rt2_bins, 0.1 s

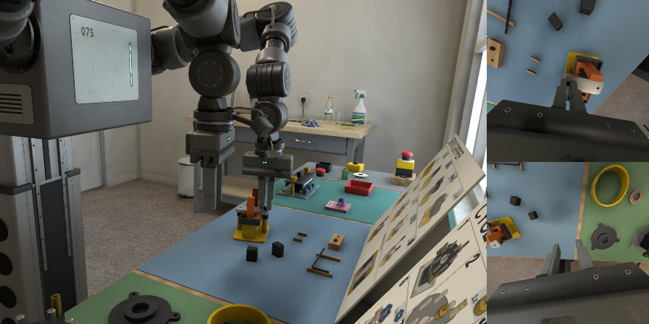R 439 -138 160, 0 0 -100, 11 -99 0, 30. L 480 96 78, 0 1 -100, -100 -8 0, 7. Base. Camera 654 -676 361, -28 93 -23, 95 30 4

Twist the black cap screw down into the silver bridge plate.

0 128 128 128 128 128 128 185 128 128 128 128 128 128 254 128 128 128
